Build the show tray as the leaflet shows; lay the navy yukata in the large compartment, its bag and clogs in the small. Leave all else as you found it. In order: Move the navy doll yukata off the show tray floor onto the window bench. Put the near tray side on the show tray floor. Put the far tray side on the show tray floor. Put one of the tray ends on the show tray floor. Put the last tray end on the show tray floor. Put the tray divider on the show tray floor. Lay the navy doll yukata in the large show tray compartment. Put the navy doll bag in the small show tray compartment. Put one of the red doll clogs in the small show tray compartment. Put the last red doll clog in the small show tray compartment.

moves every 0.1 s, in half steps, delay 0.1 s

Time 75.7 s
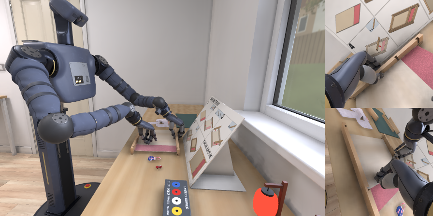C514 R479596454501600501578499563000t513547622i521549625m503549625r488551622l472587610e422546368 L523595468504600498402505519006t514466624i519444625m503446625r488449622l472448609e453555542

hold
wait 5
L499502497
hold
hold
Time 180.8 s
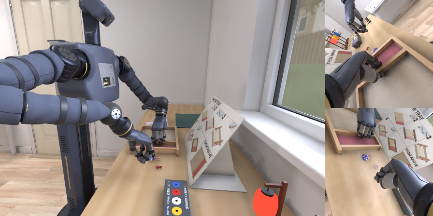C514 R481583390500600500582500557000t512549621i521549625m503550625r488551622l472587610e406513322 L494595451501600495515505599005t514464625i525442626m504445624r488446621l473426609e475559551

hold
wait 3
L497508501
L497504501
L499502502
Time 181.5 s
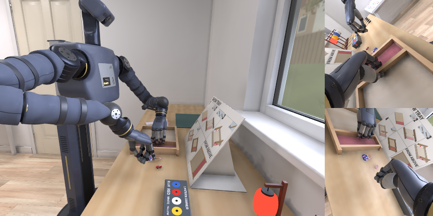C514 R481583390500600500582500557000t512549621i521549625m503550625r488551622l472587610e406513322 L494595451501600495515505599005t514464625i525442626m504445624r488445621l473426609e475559550

L499498502
hold
hold
Rt507525485i498483491 Lt503474489i497515494m500506497r500504498l500498500
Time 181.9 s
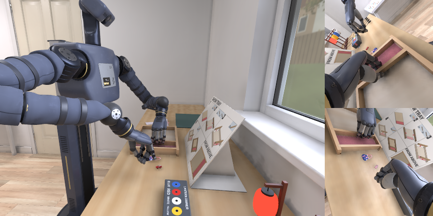C514 R481583390500600500582500557000t512549621i521549625m503550625r488551622l472587610e406513322 L494595451500600495515504599005t515464625i525442626m504445624r488445621l473426609e475559551

Rt505514492i499492496m501498498r499505500l500498500 Lt501491497i499505498m500502499r500501499l500499500
Rt503491501i500509500m500511500r499512501l500492500 Lt500501500i500499500m500499500r500499500
Rt502475504i500519501m499521503r499517501l502485499 Lt500502500i500498500m500498500r500498500l500499500
Rt502474504m500516501r500511500l501490498 Lt500503500i500497500m500497500r500497500l500497500
Ri500514501m501511500l500497499 Lt500503500i500496500m500496500r500496500l500495500
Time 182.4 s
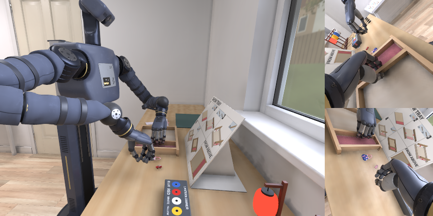C514 R481583390500600500582500557013t515535624i521562625m503564626r487565623l473574610e406513322 L494595451500600495515504599010t514466625i525440626m504443625r487443621l472424609e475559551

Rr500506499 Lt500511499i499489499m500488500r500488501l500489500
Li498490500m500488501r500487501l501493500
Rr500504500 Li497493500l500497500
Li497498500l500503500
